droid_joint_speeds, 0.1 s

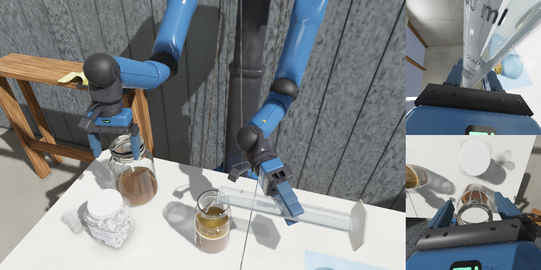R joints 0 44 74 1 -112 167, 680 -216 233, 11 2 -99, 22 -98 1, 94. L joints -13 20 79 -68 -53 149, 719 241 204, 78 58 -22, -28 2 -96, 45. Torso joints 819. Camera 1124 156 710, -75 -23 -62, -29 96 0

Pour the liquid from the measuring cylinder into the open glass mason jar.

[0.00, 0.00, 0.00, 0.00, 0.00, 0.00, 0.00, 0.00, 0.02, -0.04, -0.13, 0.02, -0.01, 0.62, 0.000]
